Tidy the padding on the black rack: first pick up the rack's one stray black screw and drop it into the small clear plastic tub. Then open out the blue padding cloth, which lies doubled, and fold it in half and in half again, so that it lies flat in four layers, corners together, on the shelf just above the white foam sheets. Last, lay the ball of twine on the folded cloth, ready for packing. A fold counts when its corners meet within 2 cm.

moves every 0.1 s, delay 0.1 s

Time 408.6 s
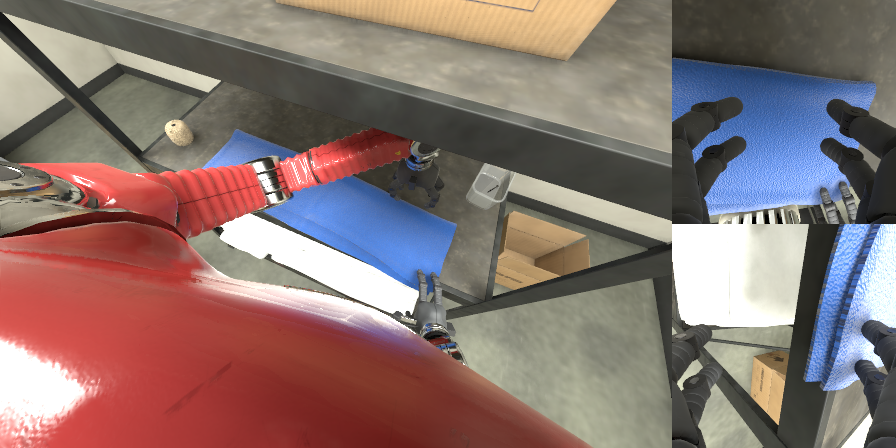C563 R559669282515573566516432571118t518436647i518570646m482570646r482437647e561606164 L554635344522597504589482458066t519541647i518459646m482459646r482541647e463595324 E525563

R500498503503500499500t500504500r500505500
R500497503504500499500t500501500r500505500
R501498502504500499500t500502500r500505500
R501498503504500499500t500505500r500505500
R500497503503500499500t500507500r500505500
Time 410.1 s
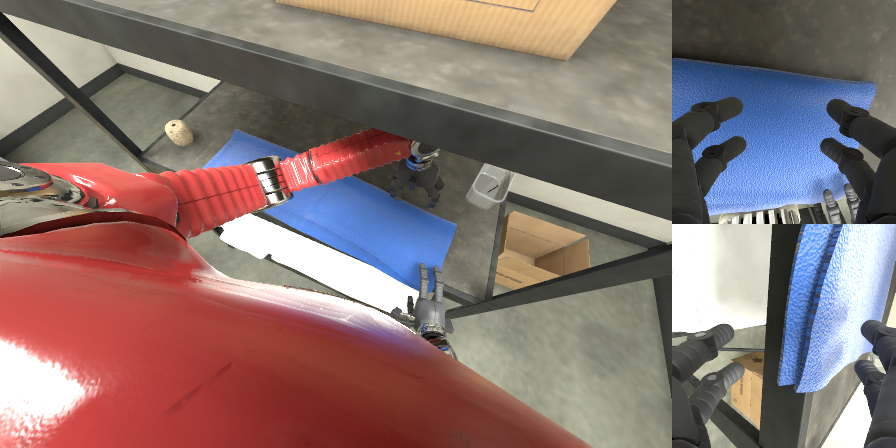C563 R560667286519562576515421560099t518454647i518569647m482570646r482458646e554606163 L554635344522597504589482458066t519541647i518459646m482459646r482541647e463595324 E525563

R500497502502500499500t500502500r500505500
R500497502t500502500r500505500
R500497502502501500500r500504500
R500496502t500502500r500505500
R500496502502500499500r500504500
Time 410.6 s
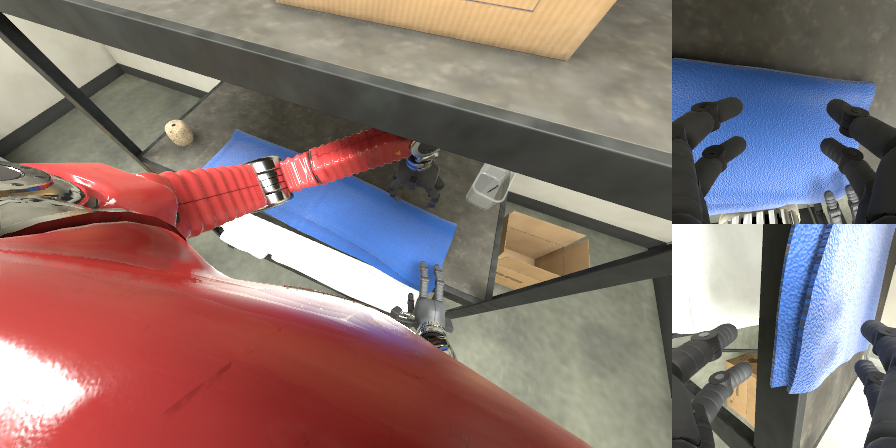C563 R560666288520559578515419557097t518456647i518569647m482570646r482465646e552606163 L554635344522597504589482458066t519541647i518459646m482459646r482541647e463595324 E525563

R501496502502500499500t500502500r500505500
R501497501500500500500r500505500
R500496501t500502500r500505500 L501499499t500499500i500501500m500501500r500499500
R500495501498500501500r500505500 L508502496501501501500
R500495501497500501500r500505500 L515505492502501502500t500498500
